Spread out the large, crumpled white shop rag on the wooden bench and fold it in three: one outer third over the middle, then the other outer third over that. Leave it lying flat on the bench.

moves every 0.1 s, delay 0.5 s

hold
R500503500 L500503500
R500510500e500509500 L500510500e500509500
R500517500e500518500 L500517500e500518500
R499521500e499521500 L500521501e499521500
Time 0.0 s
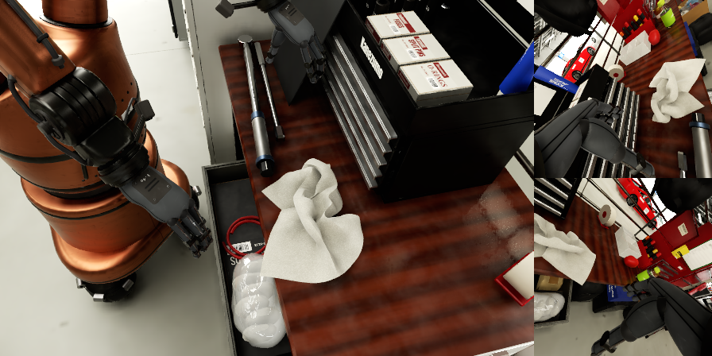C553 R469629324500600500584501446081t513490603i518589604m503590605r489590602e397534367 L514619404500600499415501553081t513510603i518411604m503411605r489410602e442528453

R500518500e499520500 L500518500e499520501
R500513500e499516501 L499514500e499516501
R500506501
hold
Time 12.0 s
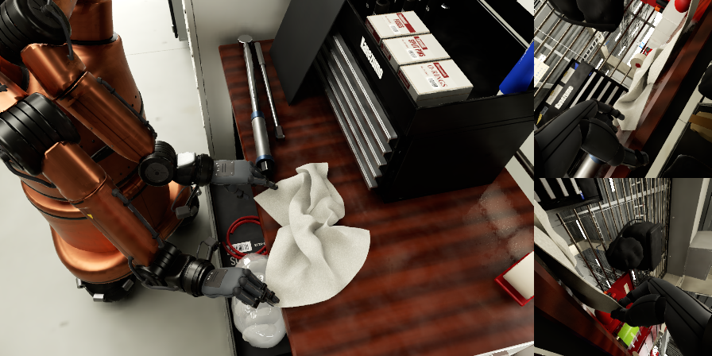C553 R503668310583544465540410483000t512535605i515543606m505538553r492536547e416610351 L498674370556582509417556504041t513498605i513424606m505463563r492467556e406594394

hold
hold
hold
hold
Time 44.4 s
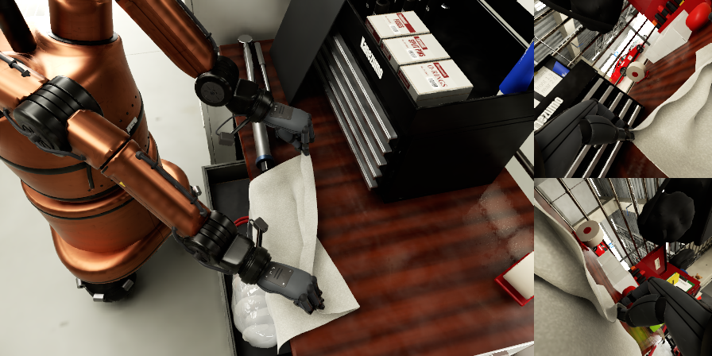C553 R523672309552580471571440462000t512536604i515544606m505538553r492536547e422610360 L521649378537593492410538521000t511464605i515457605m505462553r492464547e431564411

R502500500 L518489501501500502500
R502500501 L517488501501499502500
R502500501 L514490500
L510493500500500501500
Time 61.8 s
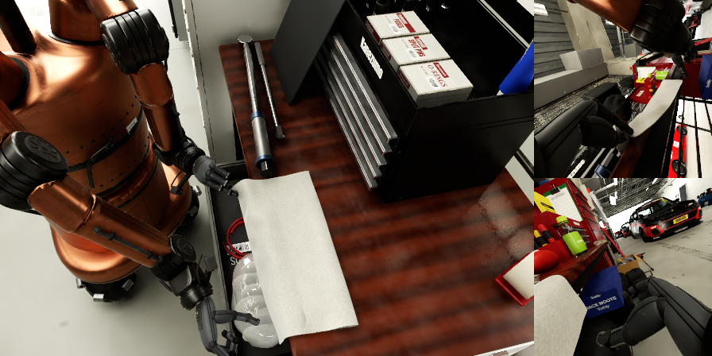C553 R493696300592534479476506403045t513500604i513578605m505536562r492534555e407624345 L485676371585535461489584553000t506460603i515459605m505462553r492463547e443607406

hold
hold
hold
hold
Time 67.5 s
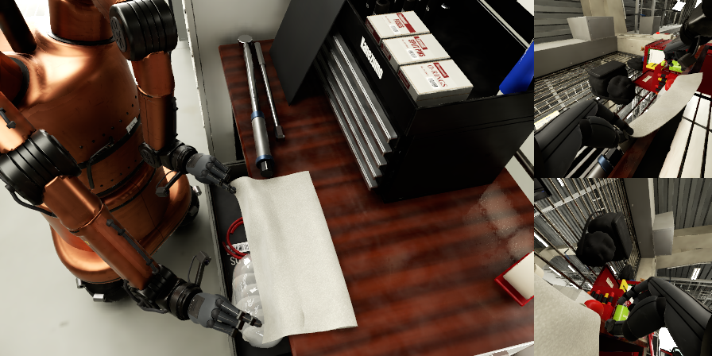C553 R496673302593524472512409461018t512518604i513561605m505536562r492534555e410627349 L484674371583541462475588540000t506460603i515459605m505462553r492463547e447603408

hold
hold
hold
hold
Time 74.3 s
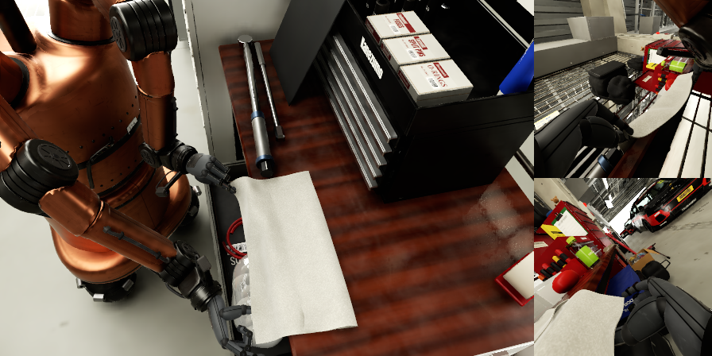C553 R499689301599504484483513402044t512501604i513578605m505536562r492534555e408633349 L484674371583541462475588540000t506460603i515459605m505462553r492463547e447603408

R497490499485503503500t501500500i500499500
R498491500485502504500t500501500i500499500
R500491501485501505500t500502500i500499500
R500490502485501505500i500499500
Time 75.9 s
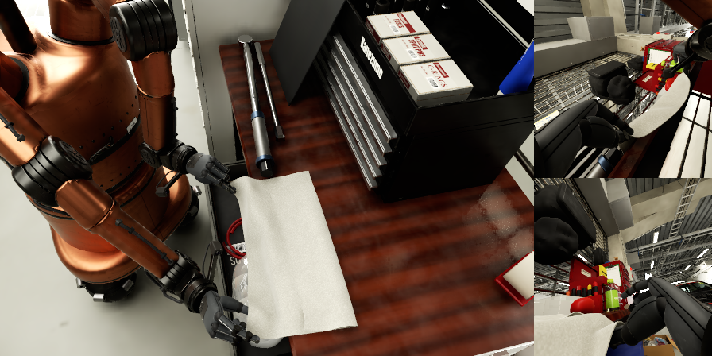C553 R497675301595509469484429431038t512505604i513574605m505537562r492534555e410638355 L484674371583541462475588540000t506460603i515459605m505462553r492463547e447603408

hold
hold
R500500501499500501500t500503500i500498500
R501500502498500502500t500507500i500493500m500500498r500500498
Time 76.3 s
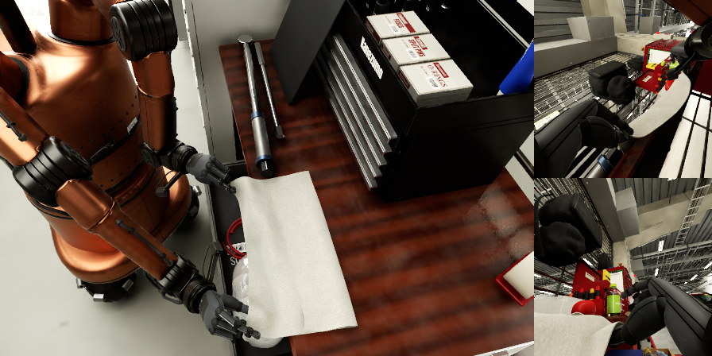C553 R497675301595509469485426435041t513503604i513575605m505537562r492534556e410638355 L484674371583541462475588540000t506460603i515459605m505462553r492463547e447603408

R501500502498500502500t500505500i500496500m500499500r500500499
R501500502498500502500t500502500
R501500502497500502500t500506500i500494500m500500499
R501500502t500503500i500495500m500500501r500500501
R500500502498499502500t500504500i500495500m500500501
R500500502497499502500m500500501
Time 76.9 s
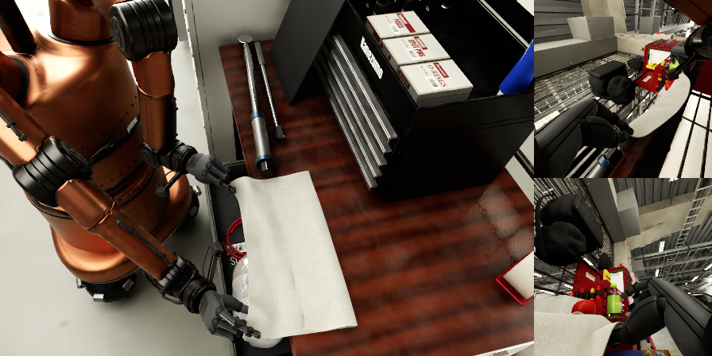C553 R498675302594510468487424436033t513508604i513571605m505537561r492534555e410638355 L484674371583541462475588540000t506460603i515459605m505462553r492463547e447603408

R500500502497500502500t500507499i500493499m500500498r500500499
R501500502498500502500t500504500i500495500m499500500r499500500
R501500502498500502500t500504500i500496500r500500501
R501500502498499502500t500503500i500496500m500500501r500500501
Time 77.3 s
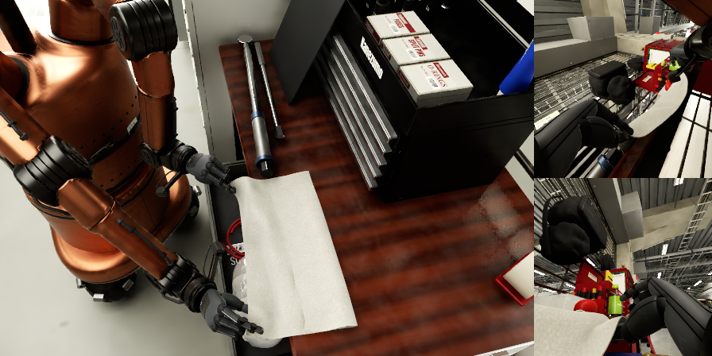C553 R498675303594511468489422438027t512511604i513566605m505536562r492534555e410637355 L484674371583541462475588540000t506460603i515459605m505462553r492463547e447603408

R500500502498499502500t500504500
R500500502497500502500t500504500i500495500
R501500502497500502500t500504500i500496500
R501501502t500504500i500496500
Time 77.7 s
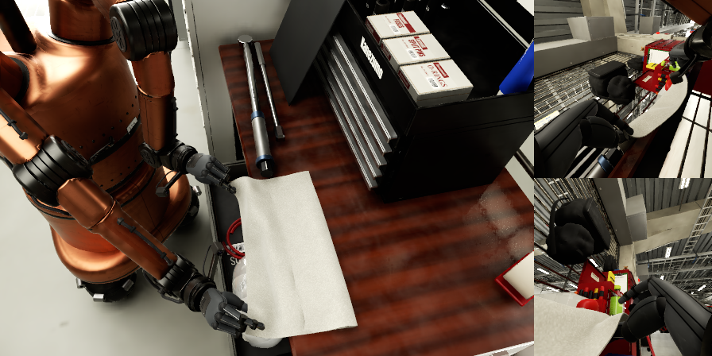C553 R498675303594513468492419441020t513516604i513561605m505536562r491534555e410637355 L484674371583541462475588540000t506460603i515459605m505462553r492463547e447603408

R500501501499500501500t500504500i500496500
R500502502t500504500i500495500
R500502502t500504500i500495500
R500502502t500504500i501495500
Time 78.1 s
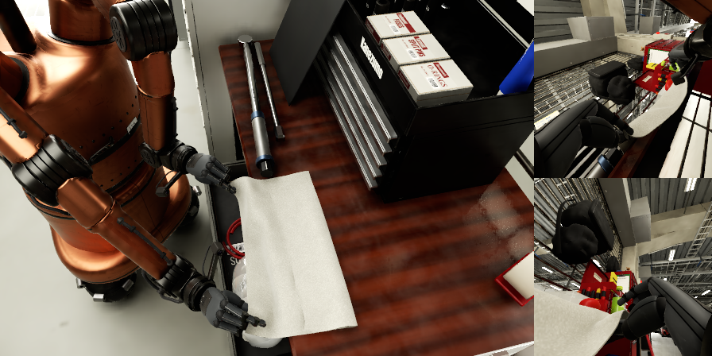C553 R499676304594515468495417444013t513520604i513556605m505536562r492534556e410637355 L484674371583541462475588540000t506460603i515459605m505462553r492463547e447603408

R500502502t500504500i501495500
R500502502t500504500i501495500
Rt500504500i501495500
Rt500504500i501495499
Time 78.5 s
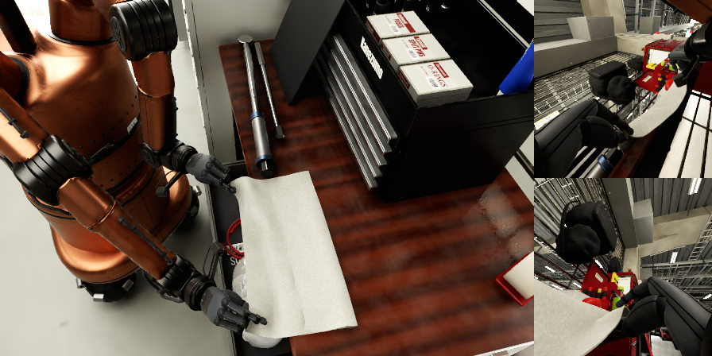C553 R499677305593516468496416446006t513525604i513551605m505536562r492534556e410637356 L484674371583541462475588540000t506460603i515459605m505462553r492463547e447603408

Rt499504500i500495498
Rt499505500i500495498
Rt500506500
Rt500508499i500496499
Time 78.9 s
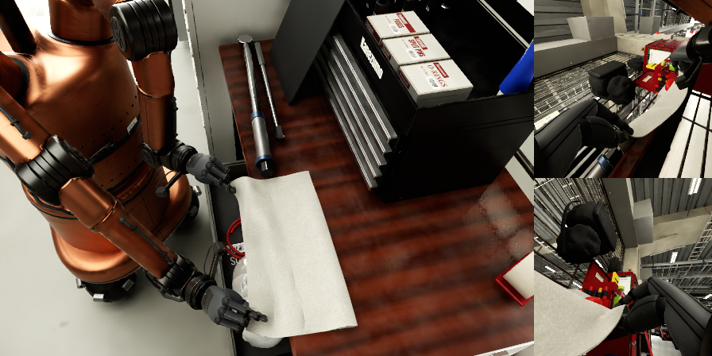C553 R499678306593516468496416446000t513530604i514545606m505536562r492534556e410638356 L484674371583541462475588540000t506460603i515459605m505462553r492463547e447603408

Rt501507498i501496499r500500499
Rt502513495i502489496m500500498r500500498
Rt502518493i503484494m500500497r500500497
hold
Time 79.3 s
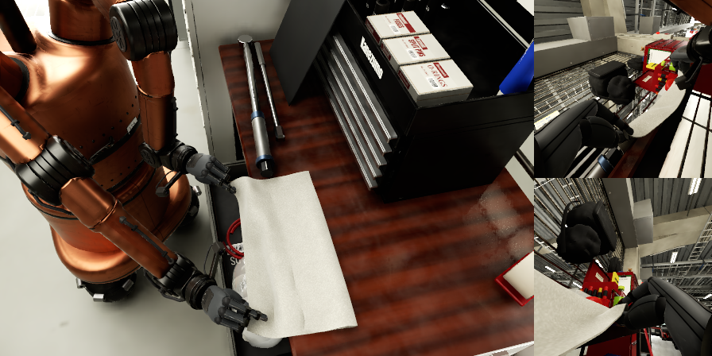C553 R499678306593516468496416445000t512531606i514543605m505536562r492534556e410638356 L484674371583541462475588540000t506460603i515459605m505462553r492463547e447603408

Rm500500497r500500498
Rr500500498
Rm500500497r500500498
Rr500500498
Rm500500497r500500498
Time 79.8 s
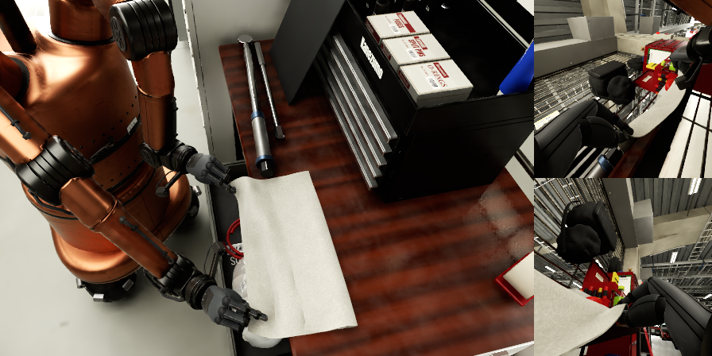C553 R499678306593516468496416445000t512532606i514542605m505536559r492534553e410638356 L484674371583541462475588540000t506460603i515459605m505462553r492463547e447603408

Rr500500498
Rm500500498r500501498
Rm500501498r500501498
hold
Rr500501499
hold
Rr500501499
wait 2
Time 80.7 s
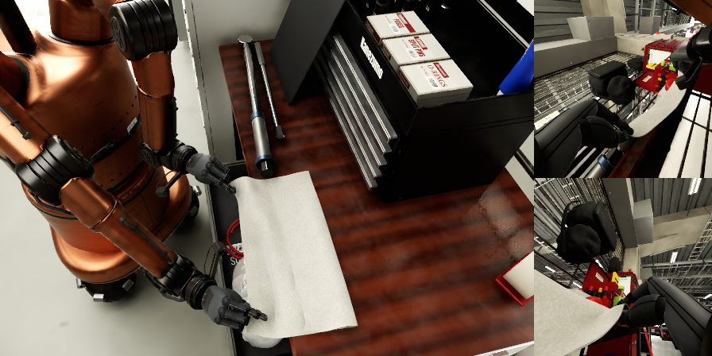C553 R499678306593516468496416445000t512532605i514542605m505538553r492536547e410638356 L484674371583541462475588540000t506460603i515459605m505462553r492463547e447603408

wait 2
R501496499498499503500 L500496500500498503500
R502492499496499507500 L499491499500497506500
R503486499494498511500 L498486498501495510500
R504483498492497514500 L497483498501494512500
R504482497491498515500 L498481498501493513500
R504483498491498516500 L499482498502493514500
R506485500491497516500 L504483499502494514500
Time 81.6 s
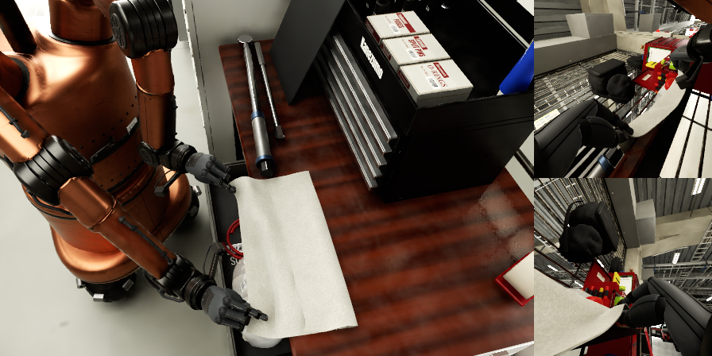C553 R500676305593521469503414449000t512532605i514542605m505538553r492536547e411634354 L484671371581546465468586539000t506460603i515459605m505462553r492463547e447600409

R507487500491497516500 L508485501501494513500
R509489500491498516500 L512486501501493513500
R509490501491498515500 L514487501502493513500
R509490501492498515500e507476509 L514487502502493513500e503486512
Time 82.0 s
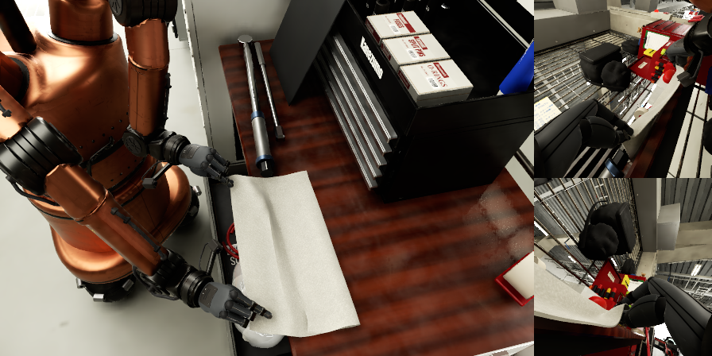C553 R501670304588536468522411459000t512532605i514542605m505538553r492536547e413616349 L483665371575561473450578537000t506460603i515459605m505462553r492463547e449585413

R509490501492498516500 L514487502502494514500e504477519
R510492502491497516500 L515489502501494514500
R510495502491497516500 L515492503501493514500
R511496503491498515500 L516496503502493514500
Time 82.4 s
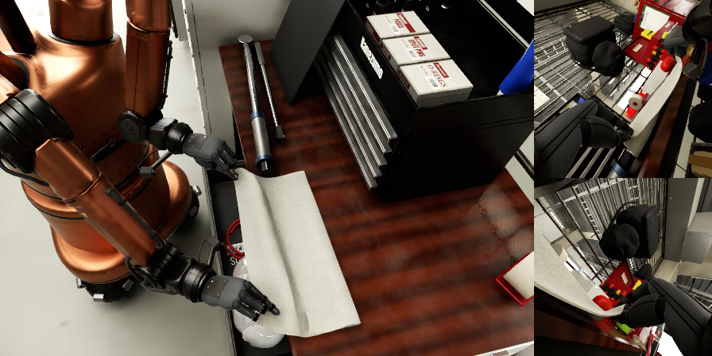C553 R504665305578552466544415473000t511532605i514543605m505538553r492536547e415604350 L487659371563575481432566533000t506460603i515459605m505462553r492463547e452573421

R511497504491498515500 L517498503502494513500
R510498503491498516500 L517499503502494513500
R511498503491498516500 L517499503501493513500
R511499504491498516500 L517500503501493513500
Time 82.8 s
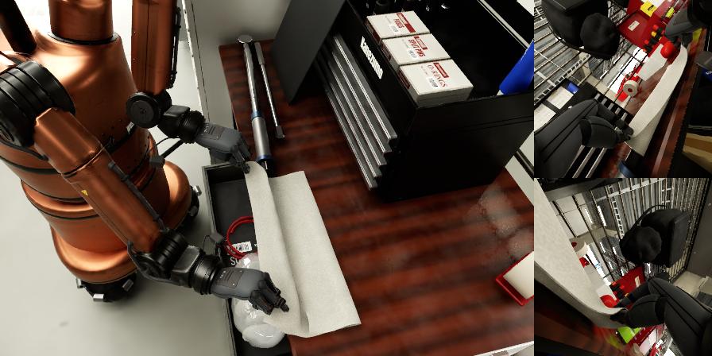C553 R508663305566564461565425485000t511533605i514542605m505538553r492536547e418596354 L493655372548587489417549526000t506460603i515459605m505462553r492463547e454565428

R511501504491498515500 L517502504502493514500
R512503504492497515500 L517505504502493514500
R513505504492497516500 L518508504501494513500
R513505504491498516500 L519511505501494513500
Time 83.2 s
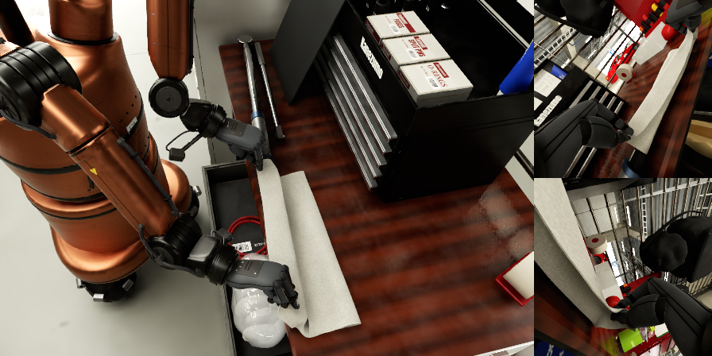C553 R513662306551573454581442497000t510533605i514542605m505538553r492536547e421592359 L500655373530595495407531519000t506460603i515459605m505462553r492463547e457563434

R513506505491498515500 L519512505502494513500
R510506504493498512500 L515510504502495511500
R506504501495499508500 L510507502501496507500
R503501500497500504500 L505503502500498503500
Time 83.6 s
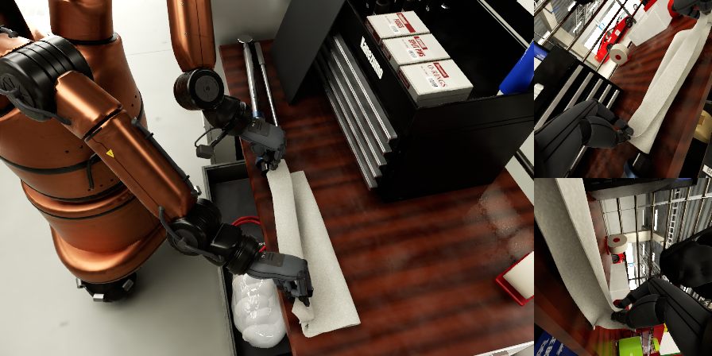C553 R517664307535577446593463507000t509533605i514542605m505538553r492536547e424595363 L507658375510599499401510510000t506460603i515459605m505462553r492463547e460566436

L501501501500499501500
L500499501
hold
hold
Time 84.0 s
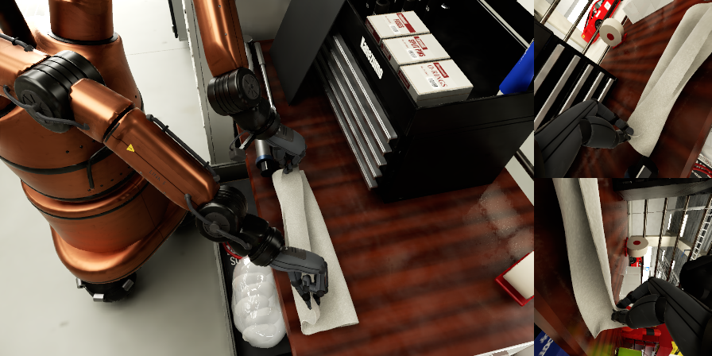C553 R522666309522576439597481513000t509533605i514542605m505538553r492536547e425603365 L514662376494600501400494502000t506461603i515460605m505462553r492463547e465573437

R498497499 L497497500
R497495499 L493493498500501501500
R497492498 L489488496500501502500
R496490497 L486485495500501502500
R494491497 L484485494500501502500
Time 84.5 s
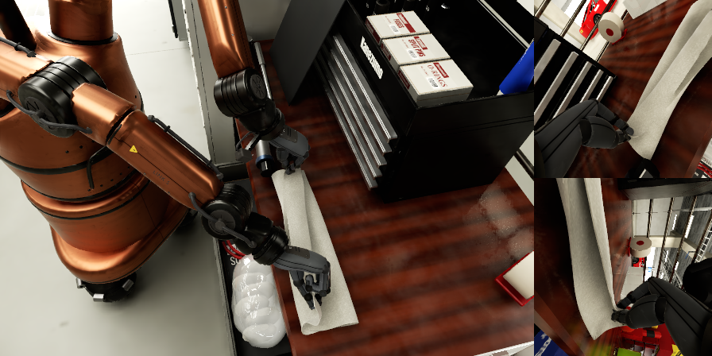C553 R522666309521575438598483513000t509533605i514542605m505538553r492536547e425604365 L514662377493600501400493501000t506461603i515460605m505462553r492463547e465574437

R493491497 L482486495501501503500
R492493496 L482488495501501503500
R492493497 L482490495500501502500
R492494497 L485491496500501502500
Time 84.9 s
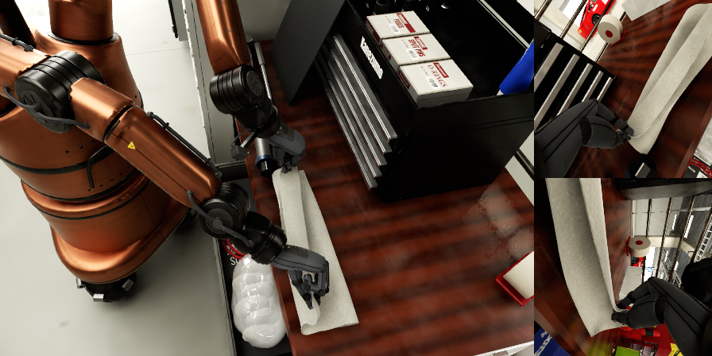C553 R521664308521575438598483513000t509533605i514542605m505538553r492536547e425599365 L511659375491600501400491502000t506461603i515460605m505462553r492463547e464570438

R494496498 L488493498
hold
L498499500
hold
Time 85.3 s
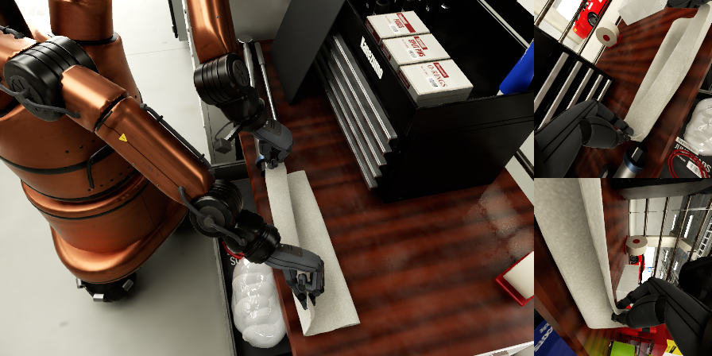C553 R518661307521575438598483513000t509533605i514542605m505538553r492536547e424593365 L503653373488599501401488504000t506461603i515460605m505462553r492463547e462566438

hold
hold
hold
hold
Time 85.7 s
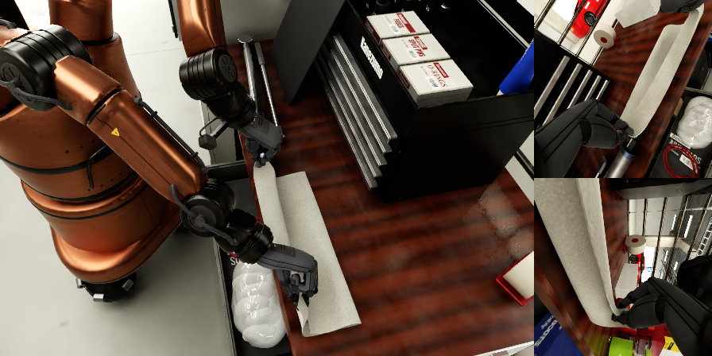C553 R516659306521575438598483513000t509533605i514542605m505538553r492536547e424591365 L499651372486599501401486505000t506461603i515460605m505462553r492463547e461565438

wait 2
R502500500 L505501502500500503500
R505501501 L511502503500499506500
R510502502 L517504504500498509500
R512503503 L521505506500498512500
R511504503500500499500 L523506506500498513500
R510504502500500498500 L523508506500498512500
R509506502501500496500 L521511506500498511500
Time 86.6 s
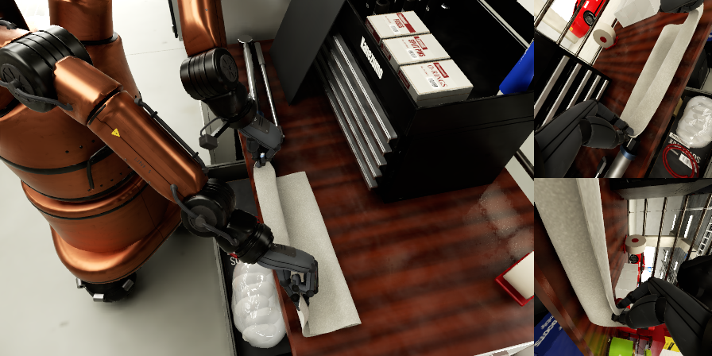C553 R516659306521575438598483513000t509533605i514542605m505538553r492536547e424592364 L500651373483599501402483504000t506461603i515460605m505462553r492463547e462567439

R508507502501500494500 L519514506500499511500
R507507502501500494500 L517515506500499510500
R505507503500500495500 L514515505501499508500
R503508502500500495500 L511516504501499507500
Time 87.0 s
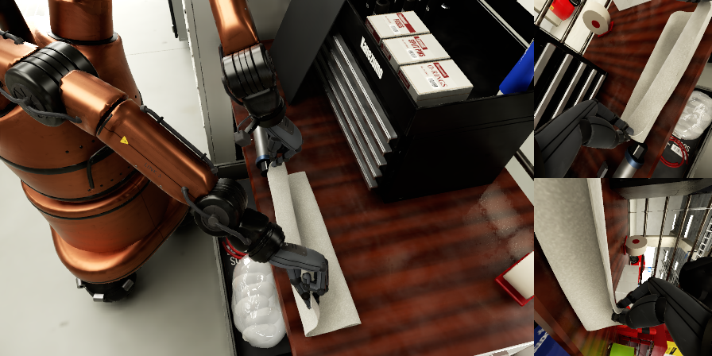C553 R521661307522575438598482513000t509533605i514542605m505538553r492536547e424600364 L509654375466594501406466501000t506461603i515460605m505462553r492463547e468578440

R503507502500500496500 L509515503500499506500
R502506501500500498500 L507512502500499504500
R501504501 L503509502501499503500
R500502500500500499500 L501505502
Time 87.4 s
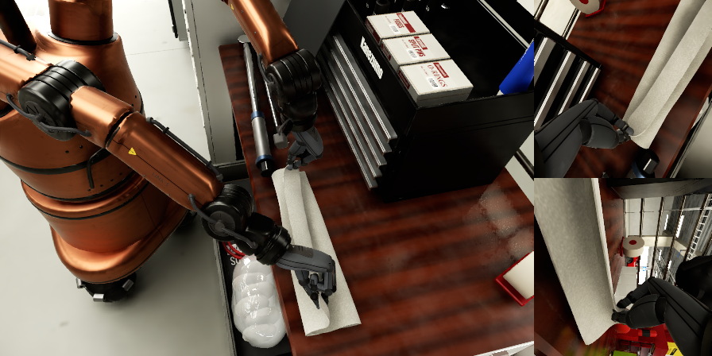C553 R525664308527574439596474512000t509533605i514542605m505538553r492536547e425607365 L517660377452588500412452500000t506461603i515460604m505462553r492463547e470592436

hold
hold
hold
R500499500
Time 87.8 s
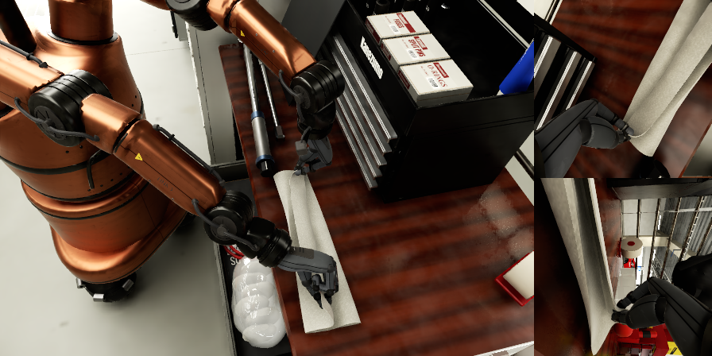C553 R526667310531573439595470512000t509533605i514542605m505538553r492536547e425612366 L520666378444583499417444498000t506461603i515460604m505462553r492463547e465606427

R501499501500500499500t504512496i501491496m500500502r500500502
R501499503t504503498i500501499m500499506r500499504
R502498504500500499500t504498499i500505500m500499507r500497506
R503497504500500498500t504492500i499510500m500500505r500498506
R503498505t504493500i499509500m500500504r500500505
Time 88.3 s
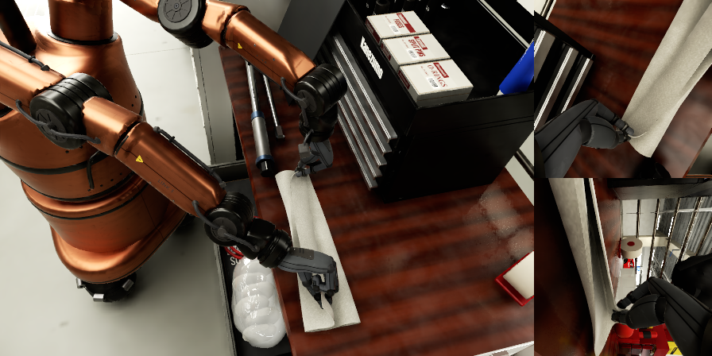C553 R527667310531573439594469512000t509533605i514542605m505538553r492536547e425612366 L520666378444583499417444498000t506461603i515460604m505462553r492463547e464608426

R503498507500500499500t501493500i498508500m500500502r500500503
R504498508501500498500t500496500i499504500
R506499511501500498500m500500501
R507499514500500498500
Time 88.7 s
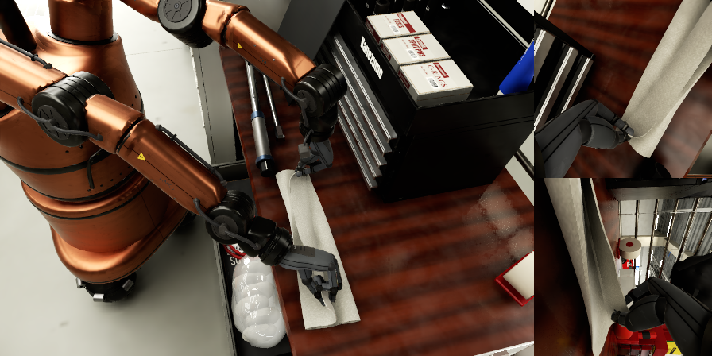C553 R528667311533572439594467512002t512529604i514549605m505537560r492533554e426612367 L520666379444583499417444498000t506461603i515460604m505462553r492463547e464608426

R508499516500500498500
R508498516500500498500i500501500
R506495515500500498500
R505491513500500498500
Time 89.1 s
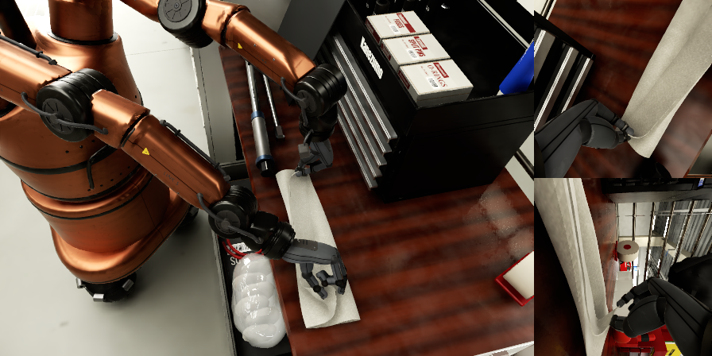C553 R530666315535572440593465512009t513524604i513554605m505537562r492533556e427612370 L520666378444583499417444498000t506461603i515460604m505462553r492463547e464608426

R504483510
R501477507t500499500i500501500
R495472503502501499500
R487470499505503498500t500497500i500503500
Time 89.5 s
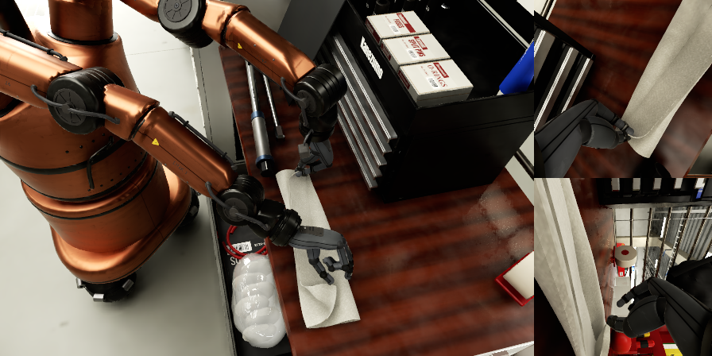C553 R533666321537571440592462512010t513524604i513555605m505537563r492533556e429613376 L520666378444583499417444498000t506461603i515460604m505462553r492463547e464608426

R479470494508505497500i500502500
R472472490510507496500t500497500i500503500
R468480487511508495500
R466487485512509495500t500498500i500502500
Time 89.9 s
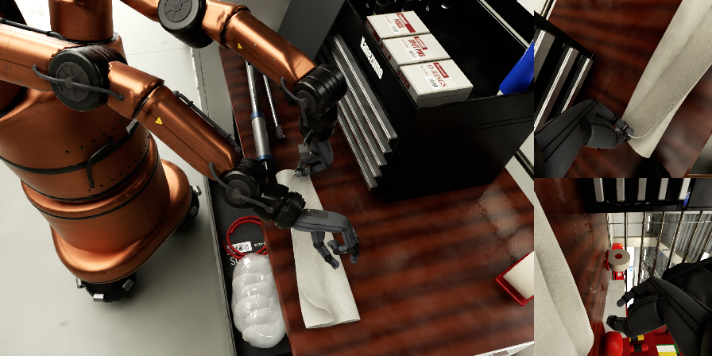C553 R533656324538571440591460511011t513523604i513556605m505537563r492533556e431602380 L520666379444583499417444498000t506461603i515460604m505462553r492463547e464608426

R465492483512509495500
R464494482512509495500t500498500i500502500
R464495481512509495500e485477487
R464495482512509495500t500498500i500502500 Le502498503
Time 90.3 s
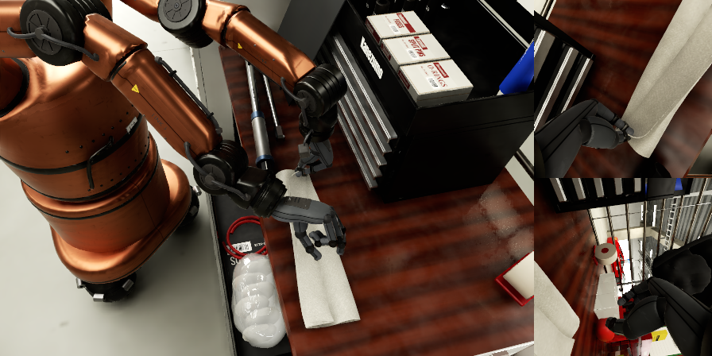C553 R522645321537576447589454496015t513520604i513559605m505537563r492533556e427581381 L520666379444583499417444498000t506461603i515460604m505462553r492463547e464608426

R464495482512509495500 Le504495504
R464495482512509494500t500498500i500502500 Le504494506
R466495482512508495500 Le504494506
R470496484510507496500 Le504494506
